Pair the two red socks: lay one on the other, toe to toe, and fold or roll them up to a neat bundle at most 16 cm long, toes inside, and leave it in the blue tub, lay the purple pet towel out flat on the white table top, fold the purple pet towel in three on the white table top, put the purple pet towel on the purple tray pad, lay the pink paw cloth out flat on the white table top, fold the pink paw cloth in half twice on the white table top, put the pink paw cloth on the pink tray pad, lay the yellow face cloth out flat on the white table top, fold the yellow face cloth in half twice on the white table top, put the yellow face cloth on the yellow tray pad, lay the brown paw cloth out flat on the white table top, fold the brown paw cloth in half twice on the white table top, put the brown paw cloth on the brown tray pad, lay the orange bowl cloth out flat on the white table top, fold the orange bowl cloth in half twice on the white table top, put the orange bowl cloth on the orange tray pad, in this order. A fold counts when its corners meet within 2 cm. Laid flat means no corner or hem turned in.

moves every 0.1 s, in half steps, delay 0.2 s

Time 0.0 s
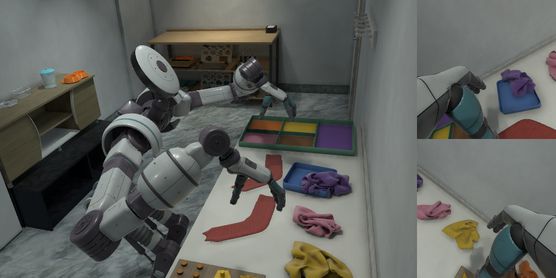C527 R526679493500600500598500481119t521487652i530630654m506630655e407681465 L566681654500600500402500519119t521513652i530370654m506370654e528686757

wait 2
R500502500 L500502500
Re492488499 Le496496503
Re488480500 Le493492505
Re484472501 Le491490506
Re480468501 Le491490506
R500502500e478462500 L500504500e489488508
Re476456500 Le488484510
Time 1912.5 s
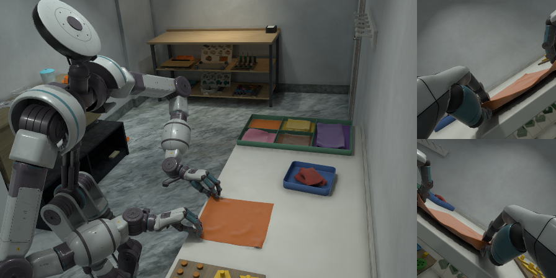C527 R472748543571570498570429498000t523552652i530569653m506561653e329717468 L490748601562569464440572535000t520449652i530431654m506433653e447664724

R504494499t499492502i500502501m500509502 L504492499t501508502i500495501m500495501
R502494500500498500500t499490501i500505501m500508501 L502494500500502500500t500507501i500495501m500495501
R500492498500496498500t500496500m500503500 L500492500
R496494499500494500500t500495500i500505500m500505500 L494496503500504500500t500506500i500495500m500494500
R490496502500494500500t500499500i500501500m500501500 L490496504500506500500t500502500i500498500m500499500
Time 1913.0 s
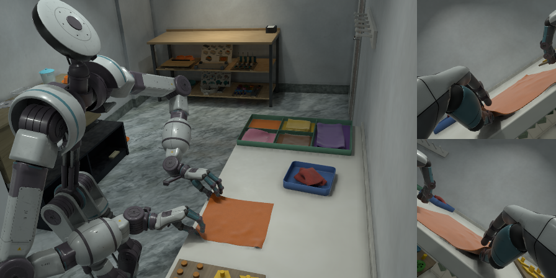C527 R473746543572570499570428499013t521541653i530574655m506575655e330716466 L491746601562569463440572535016t521460653i530424655m506424655e447662724

R487494504500492500500t500496500i500504500m500504500 L489494504500508500500t500504500i500496500m500497500
R483496505500490502500t500498500i500502500m500502500 L485494505500510500500t500501500i500498500m500499500
R481496505500488502500t500494500i500506500m500505500 L481496505500512500500t500505500i500495500m500495500
R481496507500488500500t500498500i500502500m500501500 L478496504500514502500t500502500i500498500m500498500e494480513
R481496507500486500500t500496500i500504500m500504500 L478496504500516502500t500505500i500496500m500495500
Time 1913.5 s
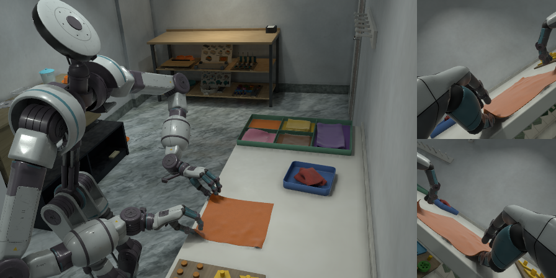C527 R469745544571570504570429505022t521537653i530579655m506579655e329712461 L487745602559570459443572540025t521464653i530419655m506419654e444659728

R479496510500484502500t500498500i500502500m500502500 L479496506500516502500t500501500i500499500m500499500
R477498508500484502500t500495500i500505500m500505500e502472467 L477498506500516500500t500505500i500496500m500496500
R475496508500488502500t500498500i500502500m500502500 L475496506500512500500t500502500i500498500m500499500
R477494508t500495500i500504500m500504500 L474494504t500505500i500495500m500495500
R477492510t500498500i500501500m500502500 L476492504t501501500i500499500m500498500
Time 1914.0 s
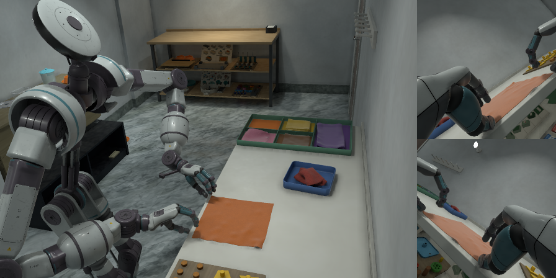C527 R464744547569571513570430513033t521532653i530585655m506585655e328706454 L481744603553570452448571547035t521470653i530414655m506415655e441655732

R479492508t501495500i500505500m500505500 L477492506t501504500i500496500m500496500
R483492505t501493500i500507500m500507500 L483494505t500507500i500494500m500494500
Rt500491500i500510500m500509500 Lt500509500i500492500m500492500
Rt500493500i500507500
hold
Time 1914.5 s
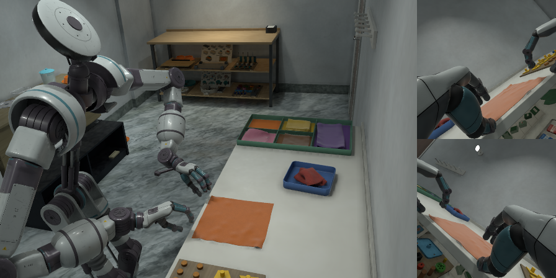C527 R459742549569571513570430514048t521524653i530593655m506593655e325704454 L476742604553570452448571548050t521477653i530407655m505407655e439654734

Lt500501500
hold
hold
hold
hold
hold
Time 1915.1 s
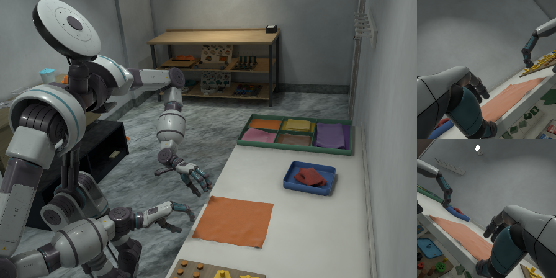C527 R459742549569571513570430514056t521520653i530596655m506596655e325704454 L476742603552570452448571548056t521480653i530404655m505404655e439654734

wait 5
R511492494500496500500i500499500m500499500
R524484488500494500500t500502500i500498500m500498500
R539476477500492500500t500504500m500499500e543476464
R548476471500490502500t500509499i500496499m500498499
R559482465499488504500t500501500i500499500m500499500
R563494463499486504500t500504500i500496500m500497500
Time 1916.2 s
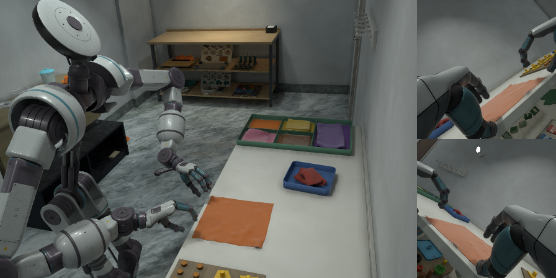C527 R463739546568571516569430516053t521522653i530595655m506595655e330702450 L476742603552570452448571548056t521480653i530404655m505404655e439654734

R566496460498486502500t500498500i500500501m500499500
R566496460500488502500t500502500i500499500e555472468
R568498462500488502500t500499500m500499500
R568500462498488502500i500498499
R568502460498488502500t500501500i500497500
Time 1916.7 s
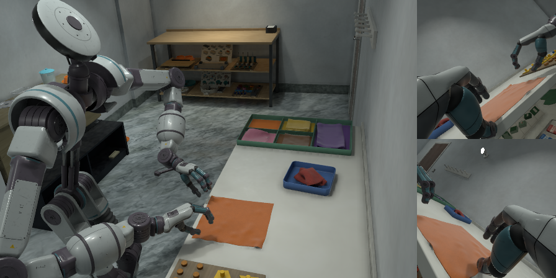C527 R481737536564573523569432525046t521526653i530592655m506592654e348693439 L476742603552570452448571548056t521480653i530404655m505404655e439654734

R568502460500488502500t500505500i500495500m500499500
R568504458501486504500t500500501i500501500
R568504458499486504500t500504500i500498500m500497500
R569504455498488502500t500498500i500501500m500498500
R568508458498488502500t500500499i500499500
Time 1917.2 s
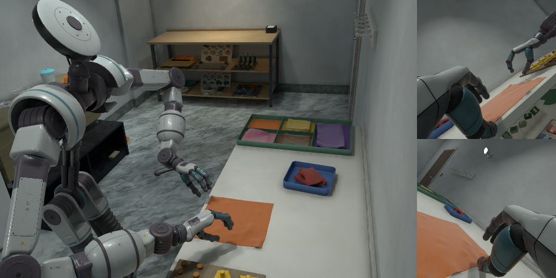C527 R499738526559575530567434534042t521528653i530589654m506591654e362688435 L476742603552570452448571548056t521480653i530404655m505404655e439654734

R566508460498490502500t500499500
R562508461498490502500
R549508469500492502500m500499500
R536506475500494502500
R518504489
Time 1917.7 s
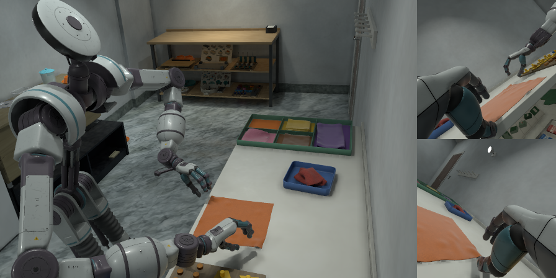C527 R517740515554576535564435542041t521528653i530588654m506589654e375686435 L476742603552570452448571548056t521480653i530404655m505404655e439654734

hold
R498500500
hold
R498500500m500501500
R485498505500502500500
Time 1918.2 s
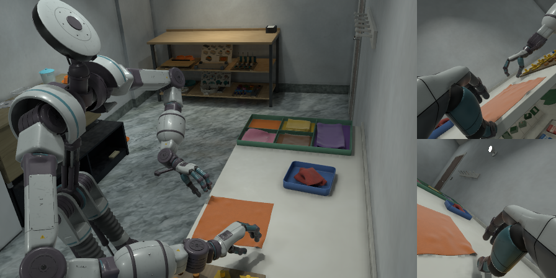C527 R520741513553577536564436543040t521528653i530588654m506588654e377686435 L476742603552570452448571548056t521480653i530404655m505404655e439654734

R468494512500506498500t500498500i500501500m500502500
R449490519500510498500
R435488525502512498500i500502500
R428488531501512496500t500498500i500502500m500501500
R425492537501514496500i500502500m500501500e432516506
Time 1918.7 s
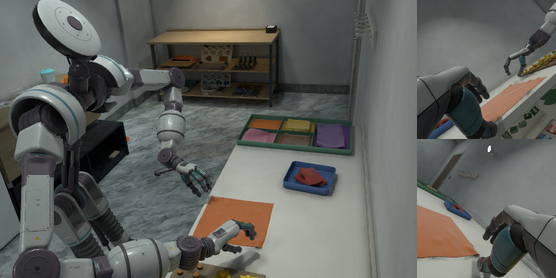C527 R512739516555576533565435539043t521526653i530589654m506590654e368686434 L476742603552570452448571548056t521480653i530404655m505404655e439654734

R425492537501514496500t500498500i500502500m500502500
R427492537502514498500
R427498537502514498500t500498500i500502500m500503500
R428498539501514496500m500501500
R428502541501514496500t500497500i500503500m500502500
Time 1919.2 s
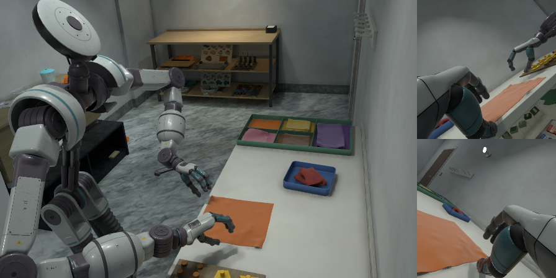C527 R493736525561574527568433530048t521524653i530592654m506592654e351690436 L476742603552570452448571548056t521480653i530404655m505404655e439654734

R430500543501514496500t500498500i500501500
R430506543502516498500t500497500i500502500m500502500
R430510543502514498500t500499500e436530542
R434518542500512498500t500498500m500502500
R444524540500512498500i500501500m500501500
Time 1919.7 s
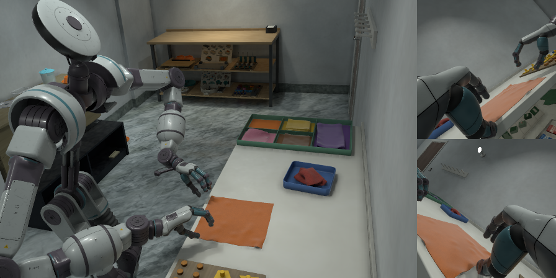C527 R474737535566572520569431520053t521521653i530595654m506595654e333698445 L476742603552570452448571548056t521480653i530404655m505404655e439654734

R455524532500510498500
R468516524502506498500e463520535
R484508513
R495506505500502500500
hold
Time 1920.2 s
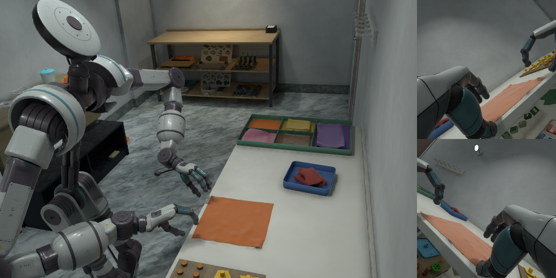C527 R462742543569571514569429514056t521520653i530596654m506596654e321704455 L476742604552570452448571548056t521480653i530404655m505404655e439654734

hold
R500514500 L511514506
R500528500 L522526510
R500538500 L524534508e514506487
R502538500e495512517 L517534503
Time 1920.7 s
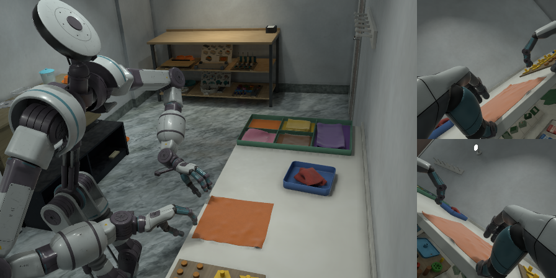C527 R462744543569571514570429513056t521520653i530596654m506596654e320706457 L477744604552570452448571548056t521480653i530404655m505404655e439655733

R502540500 L510540498
R502542500 L503544495
R506534499 L505532495
R506528499 L506526497
R504520497 L506520499
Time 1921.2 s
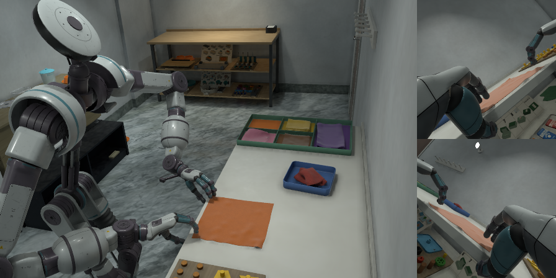C527 R463754543569571514569429514056t521520653i530596654m506596654e319709463 L481754604552570452448571548056t521480653i530404655m505404655e443660729

R502514498 L502514500e509502492
R500508500 L500508500
R500506500 L500506500
L500506500i500500499
R502506500
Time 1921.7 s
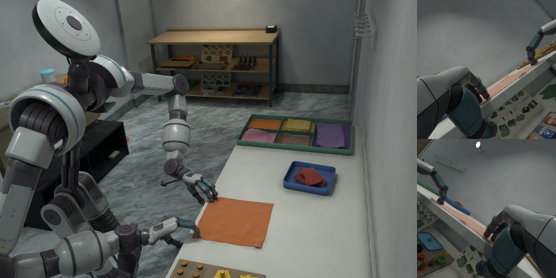C527 R463758543570570514569429514057t521520653i530597654m506597654e318710465 L481758604553570452449572547057t521480653i530403655m505403655e444661727

R500506500i500498500m500498500 L498504500
R496504501 L496502501i500502500m501501500
R492504501i499497500m500497500 L492502501m501502500
R490504504i499496500 L490502502
R489504504m501496499e499494492 L489502504i499503500
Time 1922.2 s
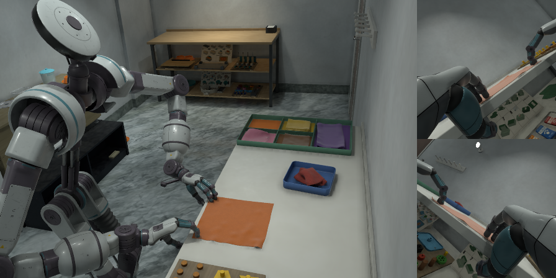C527 R463758543570570514569429513058t521520653i530598655m506598655e318710465 L481758604553570452449572547058t521480653i530402654m506402655e444662727

R487504504i500495500m501495499 L489502504m500503499
R486504502 L489502506i500504500m500504499
R486504502i501494500m500495499 L489502504i500504500
R487504504 L487502504
R487506504m500495499 L487502504i500504500
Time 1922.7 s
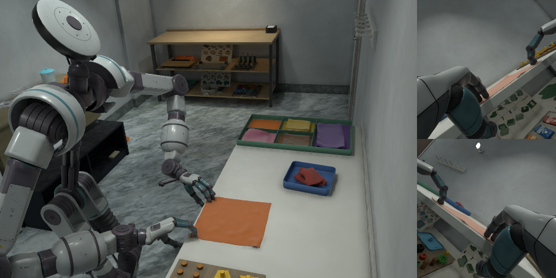C527 R460758544570570514569429513058t521520653i529598655m506597655e316709464 L478758605553570452449572547058t521480653i530402655m506403654e442662728

R489506504 L489504504m500504500
R488506502i500494499 L489504504i500504500
R488506502 L489504504i500505500
R490506502 L490504504
R492506501m500496500 L492504503
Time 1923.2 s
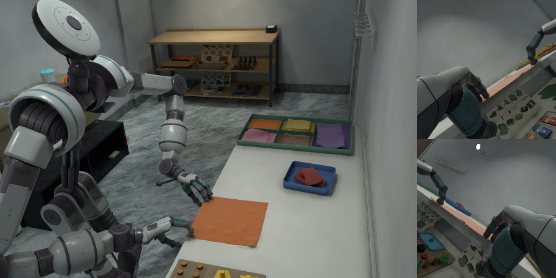C527 R457758544570570514569429513056t521520653i530596655m506596654e314708464 L475758606553570451449572547057t521480653i529403655m506403655e441662729

R494506501 Li501505499m499504499
hold
Rm500495500 Le493502505
R500502500 L500500500
R500498502 L500496502e486498511
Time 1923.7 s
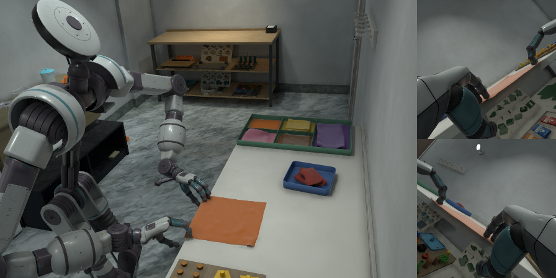C527 R455758545570570514569429513056t521520653i530596655m506596655e313708464 L474758606553570451449572547056t521480653i530405655m505404654e441662729

R500492502 L500490502i500502500m501503500
R498488500m500497499 L500486500i499499500m501501500
R498486498i500501500m500500499 L498484500i499497500m501498500
R498488498i500504500m500503500 L498486500i500497500m500497500
R498492500m500504500
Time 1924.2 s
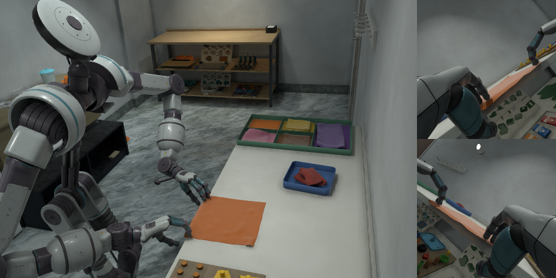C527 R455756545569571514569429513052t521520653i530591654m506592654e313707463 L474755607552570452448571548053t521480653i530407654m506407654e438661732

Li500499500
Ri500501500
hold
R502500502t500502500i500499500m500499500 Lt500498500i500501500m500501500
R505500507t501504500 L499498494t500496500
R508498513t500502500 L502498487t500498500
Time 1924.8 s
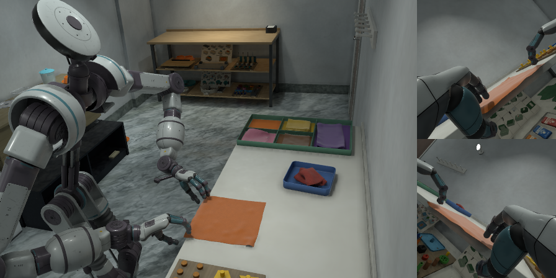C527 R455754545569571514569429514056t521520653i530595654m506596654e313706463 L473754607552570452448571548056t521480653i530404654m506404654e437660732

R511498514t500501500 L503498483t500499500
R513498514t500505499i500497500m500498500 L505498483t500495499i500503500m500501500
R517500505t500499500i500501500m500501500 L512500486t500501500i500499500m500499500
R524502498t500504500i500498500m500499500 L521502490t500496500i500502500m500501500
R525504494t500499500i500500501 L525502494t500501500
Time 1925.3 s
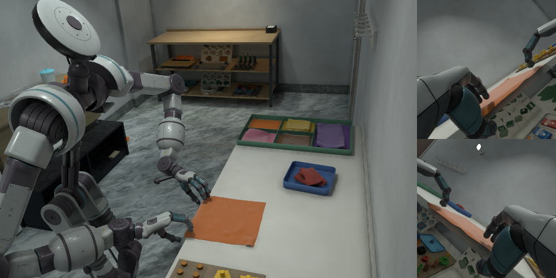C527 R458754548569571514570429513049t521524653i530593654m506594654e316710465 L474753603552570452448571548050t521476653i530407654m506405654e439662730

R521504492t500502500i500499500m500499500 L521502494t500499500i500501500m500500501
R511500494t500505500i500496500m500498500e514500489 L512500498t500495499i500503500m500502500
R504494497t500502500i500497500m500498500 L504496501t500498500i500502500
R498494498t500503500i500496500m500496500 L501494504t500497501i500504501m500505500
R498492498t500503500i500495500m500494500 L498492502t500498500i500504500m500506500
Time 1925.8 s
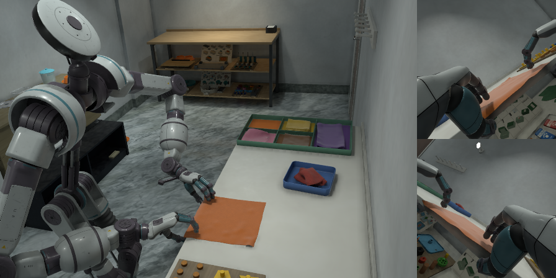C527 R463754546569571514570429514045t521527653i530591654m506593654e320710464 L479754602552570452448571548046t521473653i530408654m506406654e440662730

R496494499i500495500m500496500 L496492503t500497500i500504500
R496492499t500504500i500495500m500495500 L499490504t500496500i500506500m500505500
R493490497i500495500m500496500 L499490504m500505500
R493490497t500504500i500495500m500495500 L497492505t500496500i500505500m500506500
R496490499t500507500i500495500m500493500 L497492505t500493500i500506500m500505500e501488504
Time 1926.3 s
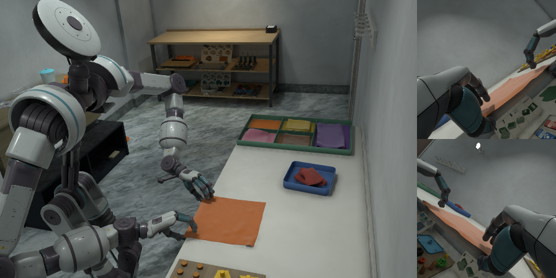C527 R462752546569571514569429514034t522531653i530584655m506586654e319709463 L479751603552570452448571548035t522470653i530415655m506414654e439660731

R498490498t500510500i500495500 L498490502t500494500i500507500m500506500
R500492498t500510500i500495500m500493500 L500492502t500493500m500505500
R501496496t500503500i500495500 L500498502i500506500m500505500
R503496495t500503500i500495500m500496500 L502496502t499496500i500506500m500505500
R505496495t499499500i500495500m500496500 L504496501t499496500i500506500m500505500
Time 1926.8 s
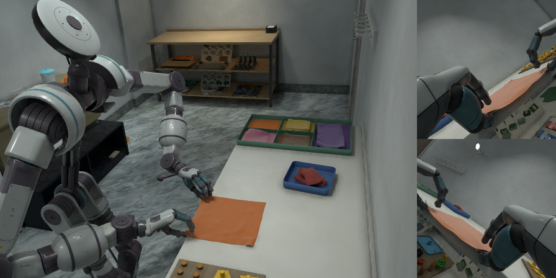C527 R461749546569571514570429513015t522542653i530576655m506577654e319708461 L478749604552570452448571548018t522461653i530424655m506422654e439659732

R506496497i500495500m500496500 L506496501t500496500i500506500m500505500
R508496497i500495500m500496500 L508496499t500495500i500506500m500505500
Ri500494500m500495500 Lt500495500i500506500m500505500
Ri500494500m500496500 Lt500495500i500507499m500505500
R504500499i500494500m500495500 Lt500495500i500506499m500505500
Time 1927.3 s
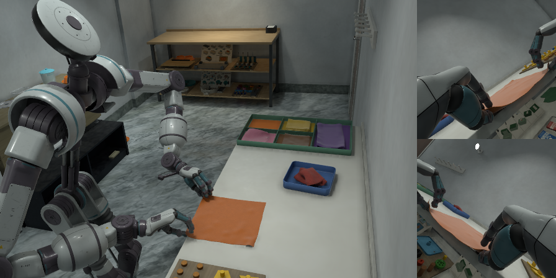C527 R462748545569571514570430513012t524538654i530569655m506571654e319707460 L480748604552570452448571548004t521455653i530432655m506430655e439658732

Ri500494499m500495500 Lt500494500m500505500
Rm500495500 Lt500495499i500504499m500505500
R504500497m500495500 Lt500494498i500505498m500501499
Rt498506499i500499500m500500499 Lt501489497i500510497m500503499
Rt498511498i500496499m500500499 Lt501484495i499512496m500503498
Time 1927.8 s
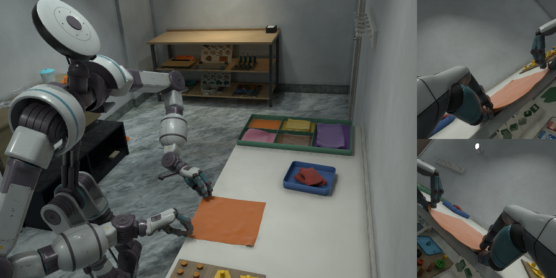C527 R462748545569571514570430513004t524538654i530561654m506563654e320707460 L480748604552570452448571548000t521453654i530435656m506437655e439658732

Rm500500499 Lt501483495i499513496
hold
Rt498511497 Lm500503499
Rm500499500
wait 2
R506496499 L502498500500500502500
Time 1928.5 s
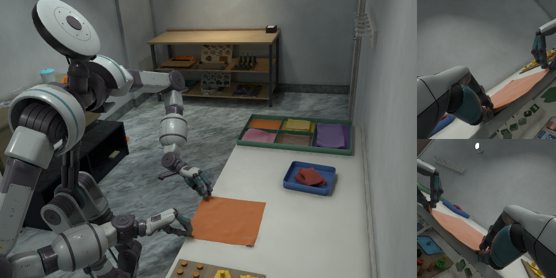C527 R462748545569571514570430513001t524539654i530559654m506561653e319707460 L480748604552570452448571548000t522452654i531435656m506439654e439658732

R508494499500500500500 L504494499
R510490496500500502500 L506488499501500504500
R511486496501500504500 L508486499503500504500
R515484495501500504500 L510484498503500506500
R515486495501500506500i499496498 L510486496501502508500
R512486498501498506500i499495498 L511486496501500508500
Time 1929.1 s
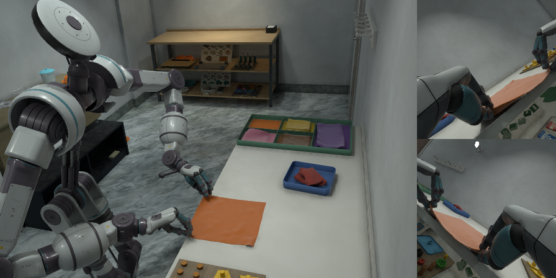C527 R462746544567572514571431513000t523541654i530560654m506561653e322707458 L480746604551572452447570548000t522452654i531435656m506439654e438656733

R510484498503498506500i499496498 L511484496501500506500
R511486496503500508500 L511486496503500508500
R513488496501500508500 L514486498503500508500
R515488495501500508500t501505499 L516486497501500508500
R515488495501500508500 L516486497501500508500
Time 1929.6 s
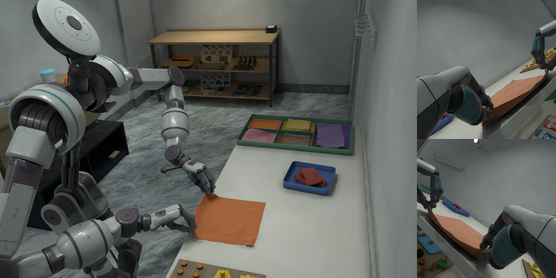C527 R466743544563576516576436512000t521544653i530562654m506561653e330704452 L483742602545576454442564550000t522452654i531435656m506439654e438652735

R518486497503500508500 L515488495501500508500
R517488495504500510500 L517488495503500508500e512484498
R515490495501500508500 L517490495503500508500
R515490495501500508500t501506498i500494498 L515490495501500508500
R514492498t501505498 L512492498501500506500
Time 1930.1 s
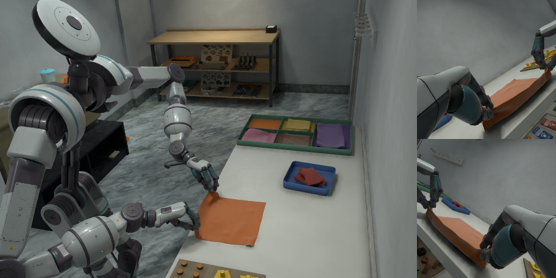C527 R470740542557580517580441510000t521544653i530562654m506561653e339701447 L488739602540580456438559551000t521452654i531435656m506439654e440648735

R510492498501500504500t501505499 L510494498501500504500
L506498499
hold
hold
hold
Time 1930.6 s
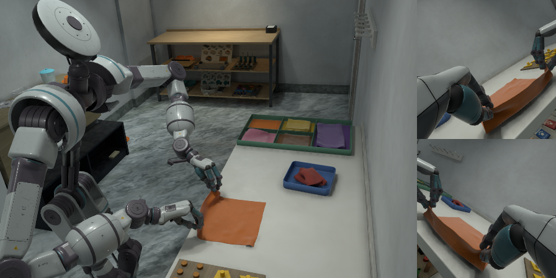C527 R473738542554582518582444510000t520544653i530562654m506561653e342700445 L490738601536582456435556552000t521452654i531436656m506439654e441647735

hold
hold
hold
hold
hold
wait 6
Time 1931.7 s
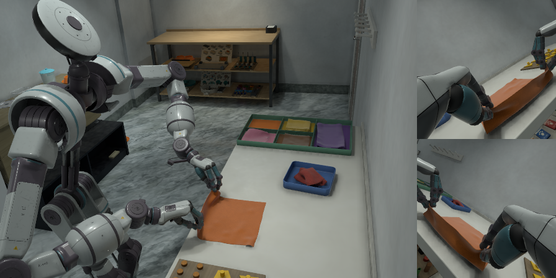C527 R473738542554582518582444510000t520544653i530562654m506562653e342700445 L490738601537582456435556551000t521452654i531436655m506439654e441647735

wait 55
R506496499501500504500 L504496499503500504500
R510490496503500508500 L510492498503500508500
R517484495504500510500 L518486497504500510500
R519484493504500513500 L521484494504500513500
R523482492505500517500e556472472 L525478494505500515500
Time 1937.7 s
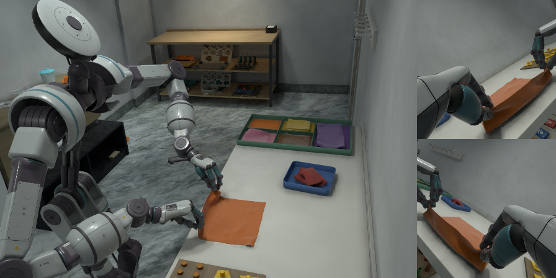C527 R474737542551584519584447509000t520544653i530562654m506562653e346698443 L491737601534584457434553552000t521452654i531436655m506439654e442645734

R525480494505498517500 L525478494505500517500
R529480491505498517500t502506498i499494498 L525482494505500517500
R529482491505500517500t502508498i499493498m500499500 L527482491505500517500e532460484
R529484491505500519500t502509497i499493497 L529484493505500517500
R527486493505500519500t503511497i500492497m500498499 L529484493505500519500
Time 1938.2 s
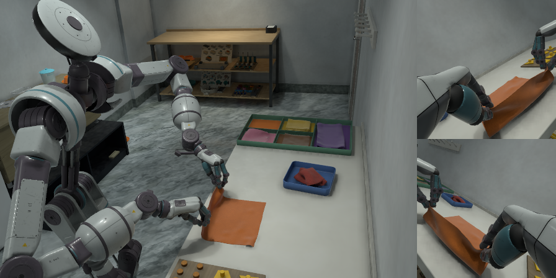C527 R480733540538589523591459507000t520544653i530561654m506562653e360692437 L497732599521589461427541554000t521452654i531436655m506439654e447637732

R529486491505500517500t503510497i500494498 L529488493505500519500
R531486491505500517500t503510498m500499500 L531488493505500517500
R531488491505500517500t503511497m500499500 L531488491507500517500
R531490491505500517500t503512497i499493498 L531488491507500517500e536458471
R531490491505500517500t503510497 L533490490505500517500
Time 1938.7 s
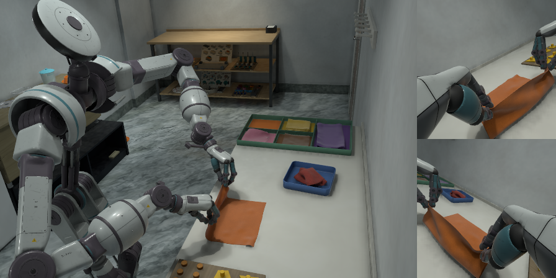C527 R487729538524593527596474506000t520544653i530560654m506561654e372687435 L504729597506593464421527556000t521452654i531436655m506439654e457626726

R533490490505500517500t503511497m500498499 L531492491505500517500e533460468
R533490492505498517500t503509497i500493497 L533490492507500517500e536454463
R533494490505498517500t503510497i500491497 L531492493507500517500
R531500491505500517500t503509497i500492497 L531498493505500517500e540450452
R533494490505500515500t502508498i499493497m500499499e539484503 L535494490505500515500e538448449
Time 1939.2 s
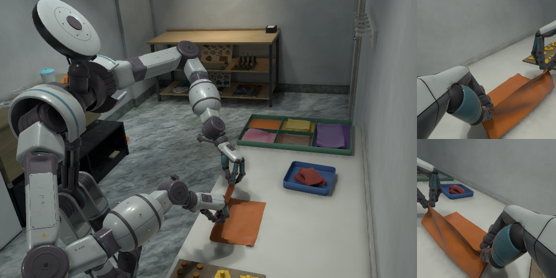C527 R494727536508595531599489506000t520545653i530562654m506561654e383683435 L512727595491595469418511557000t521452654i531436655m506439654e466615717

R531502491503500516500t502507498i499495498 L531504491505500515500e539450443
R533504490502500514500t502507499i500497499 L531504491504500513500e540448436
R531508491504500513500 L531508491504500513500e540446428
R531508491504500511500t502506499m500500501 L531506491506500513500e538450426
R527504491502500510500t502507498 L527502491506500511500e527466443
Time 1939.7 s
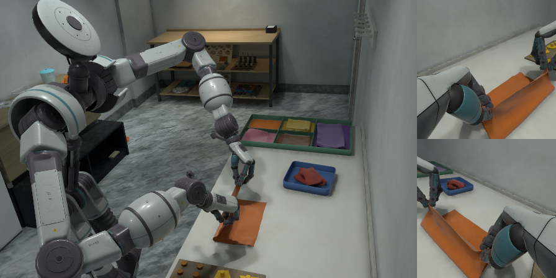C527 R502728534495594535600503505000t519544653i530560654m506560653e393681436 L519727593478594472418498557000t521452654i531436655m506439654e476602702

R519510495502500510500t502506498 L519510495504500510500e518490464
R519504495501500508500t502507498 L520506497501500508500
R521508494503502508500t502506499 L522508496504500510500
R525508494504502510500 L525510494504500510500
R527512493502500512500 L527512491502500512500e499568520
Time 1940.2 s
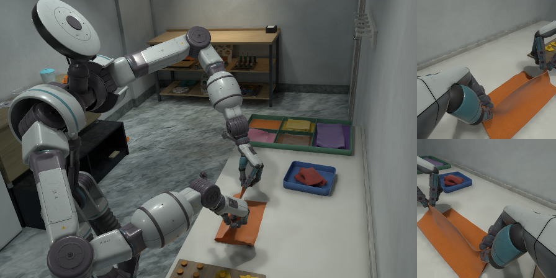C527 R508730532486592537599513506000t520544653i530560654m506561654e399681439 L525729591469592475419488557000t521452654i531436655m506439654e480601694

R529514491502500512500 L529514491502498512500e499572516
R527518491504500511500t502507498 L527518493502498512500e499570508
R527516491504500511500 L527516493502500510500
R523522492502500512500 L524522496504500510500
R523524494502500510500 L523524494504500510500
